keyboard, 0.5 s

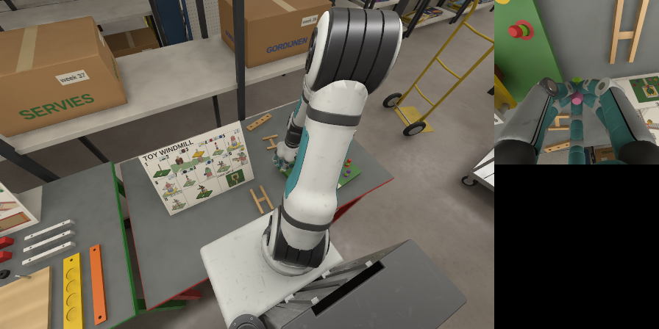R 159 746 492, -7 100 -1, -83 -5 56, 13, tips 0 -13 147, 13 -4 146, 9 12 147, -9 13 147, -14 -5 147. Base. Camera 888, 0 83 55, 100 0 0

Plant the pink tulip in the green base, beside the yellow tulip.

> d104 r6 s96 e12 j1 x12
